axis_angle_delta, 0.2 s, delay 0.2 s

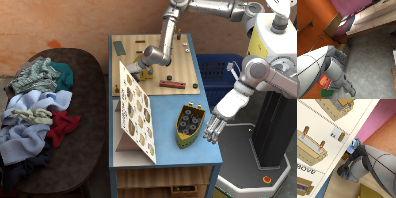R 730 -53 50, 1 0 -100, 99 -14 0, 11, tips 15 31 134, 16 69 135, 7 47 74, -11 43 66. L 460 603 467, 0 0 -100, -77 -64 0, 104, tips 9 10 133, 25 -112 135, 7 -113 135, -11 -113 131. Base. Camera 797 1433 1446, -8 -70 -71, -100 8 3

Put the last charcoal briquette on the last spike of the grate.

right position: 0.0 0.0 2.2; gripper: 0.0; thumb: 0.2 1.9 -0.6; index: 0.3 -1.8 -0.6; middle: 0.0 0.1 -0.5; ring: 0.0 0.1 -0.4
base: 0.0 0.0 0.0
